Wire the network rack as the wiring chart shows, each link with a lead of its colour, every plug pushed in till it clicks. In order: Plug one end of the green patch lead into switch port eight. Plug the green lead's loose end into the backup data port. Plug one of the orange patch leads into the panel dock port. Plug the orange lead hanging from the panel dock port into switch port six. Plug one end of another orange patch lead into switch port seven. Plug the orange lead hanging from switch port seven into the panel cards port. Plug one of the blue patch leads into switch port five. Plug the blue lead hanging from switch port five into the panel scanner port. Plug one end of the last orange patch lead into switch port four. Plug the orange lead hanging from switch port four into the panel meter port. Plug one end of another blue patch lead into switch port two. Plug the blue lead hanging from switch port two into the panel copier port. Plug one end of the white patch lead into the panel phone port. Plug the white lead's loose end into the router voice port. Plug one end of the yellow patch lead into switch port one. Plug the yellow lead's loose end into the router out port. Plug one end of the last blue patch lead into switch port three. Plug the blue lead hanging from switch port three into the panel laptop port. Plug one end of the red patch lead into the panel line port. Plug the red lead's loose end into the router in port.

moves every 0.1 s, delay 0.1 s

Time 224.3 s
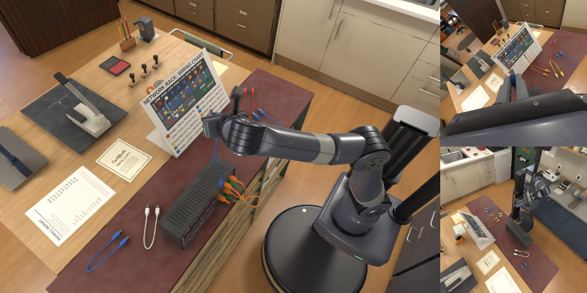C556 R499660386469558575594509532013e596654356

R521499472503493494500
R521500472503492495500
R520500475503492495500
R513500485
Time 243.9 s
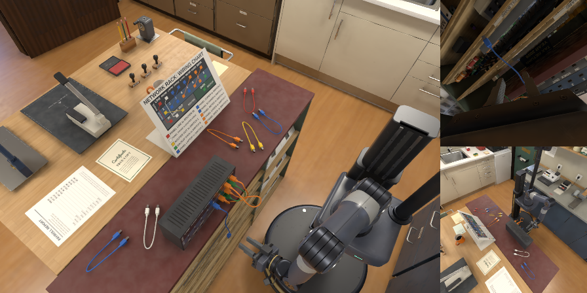C556 R527800343426527562433463435040e570700307

hold
hold
hold
hold
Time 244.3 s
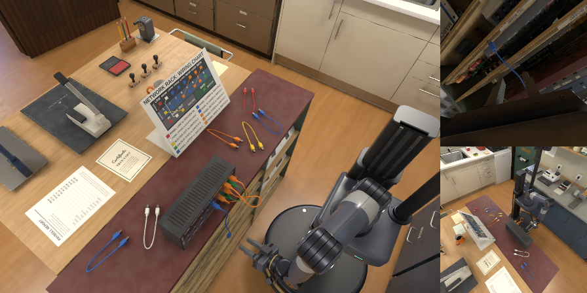C556 R527803343426529560433467433040e569702307

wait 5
R500502502499500498500
R500504503499499496503
R498508506498499493500
R495513507497499491494
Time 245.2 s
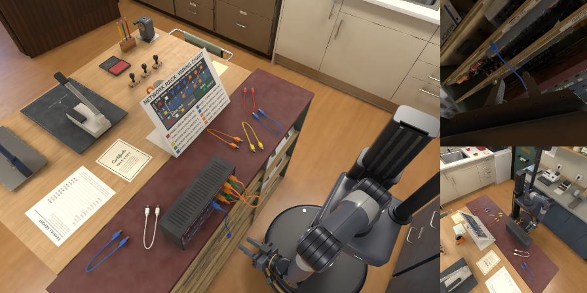C556 R527804344426533559432469433043e569701308

R494516510496498489500
R494518511495498487493
R494519512495498486500
R494520512495497486500
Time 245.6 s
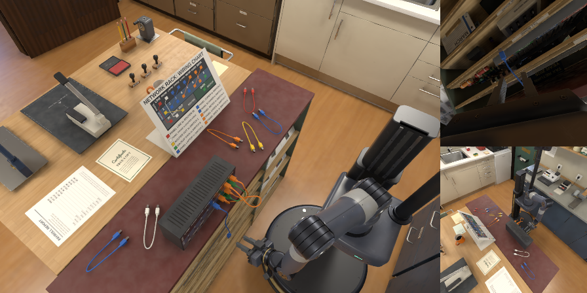C556 R524812348432549555429477433035e565699315

R494520513494496486500
R494518513493497487497
R495517512494497488500
R496515510495497490500
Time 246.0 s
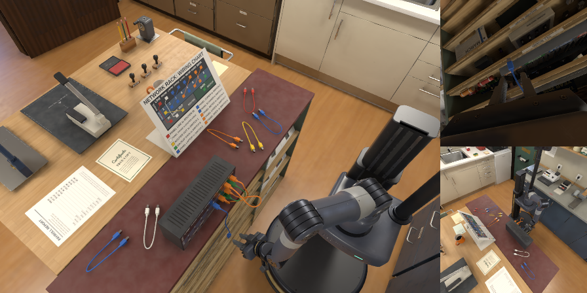C556 R522820354441566547429486431032e559697326

R497511507496498493500
R499507504497499496500
R500503502498499498500
hold
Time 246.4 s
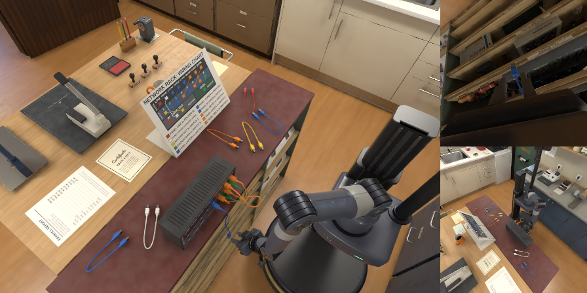C556 R521825356447573542429489430032e556697333

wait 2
R500500501
R498501501
R497502502501501500500
R497503503
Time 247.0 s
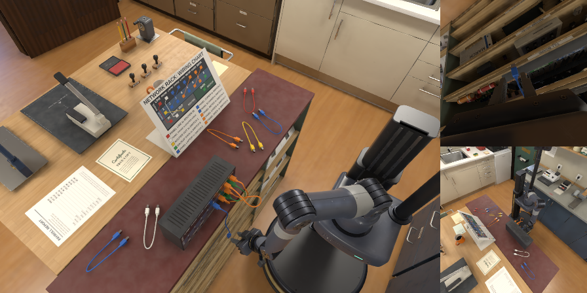C556 R520825357447574541430489430032e555697334

R497504503
R497504503500501500500
R497504503
R497503503
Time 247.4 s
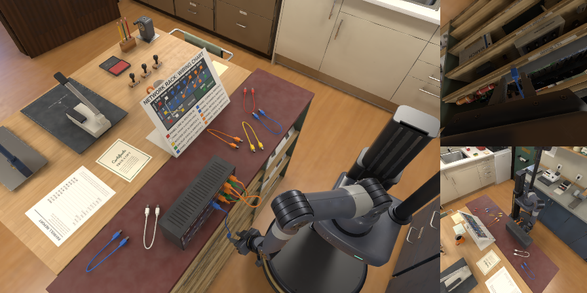C556 R519827358447573543429489431032e554699334

R496503503501500500500
R496503502501501500500
R497504502
R497503502
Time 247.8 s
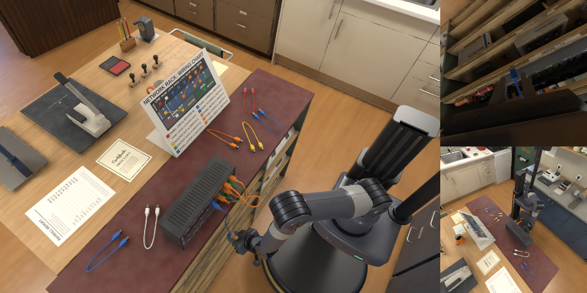C556 R517829359448573544428490431032e553701335

R496503502
R497503503
R497504503
R497504503
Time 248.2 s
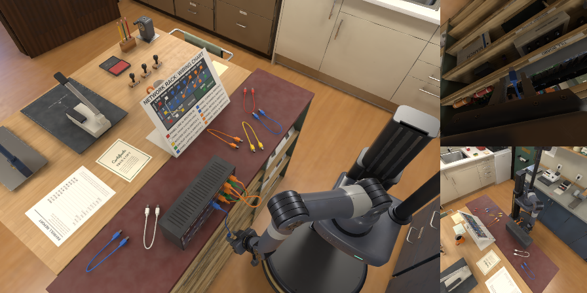C556 R515830360448573544428490432032e552703336

R497503503
R498503502
R499503502
R499502502
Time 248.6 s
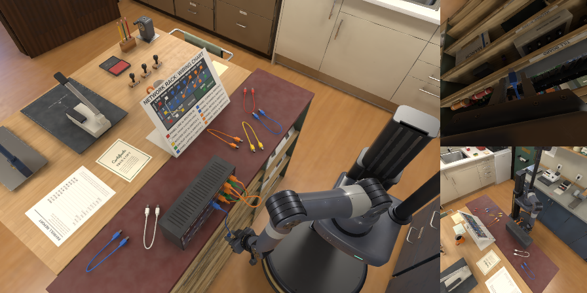C556 R514832361448573544428490432032e551705337

R498501502
R499501501
hold
hold
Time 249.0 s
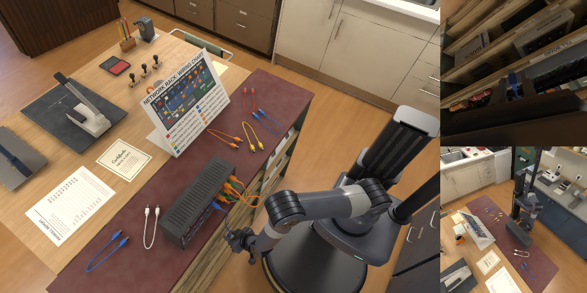C556 R513833361448573544428490432032e551706338

hold
R500499500500501500468
hold
hold
hold
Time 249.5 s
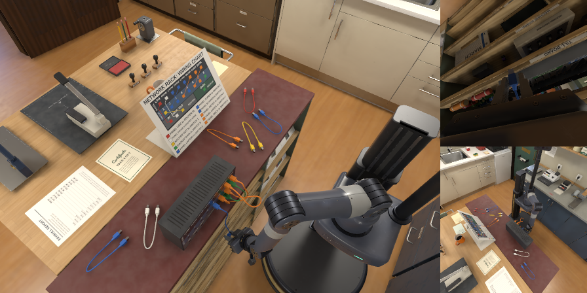C556 R513833361449573545427490432019e551706337

hold
R501500501
hold
hold
